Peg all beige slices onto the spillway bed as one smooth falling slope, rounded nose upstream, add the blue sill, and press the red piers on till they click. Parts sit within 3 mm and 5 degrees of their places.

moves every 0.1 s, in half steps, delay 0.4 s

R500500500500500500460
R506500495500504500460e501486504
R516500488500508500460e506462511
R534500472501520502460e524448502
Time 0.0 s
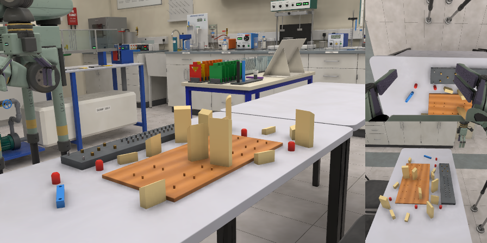C512 R392524507500600500563500577120e311499521

R557500453501534502463e549448482
R577502436504554502500
R589502426504570502500e589472449
R593502423504582502500e597484445
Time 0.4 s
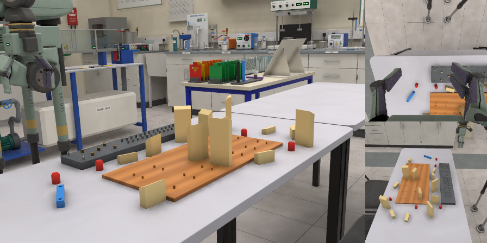C512 R394524505500600500567500575102e311495522

R592506426504586502500
R589506429506590501500
R583508434504588499500
R581508435503590498500e577512469
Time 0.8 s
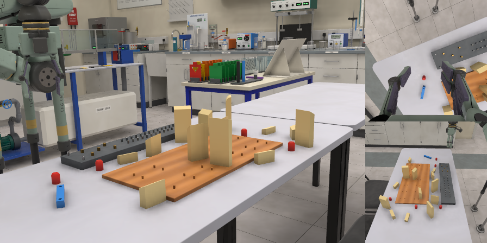C512 R411524491498600504591500541069e325486515

R578510437505588496500e571522471
R578512437505590496500
R576512439504590495500
R578514440502588493500e562512485
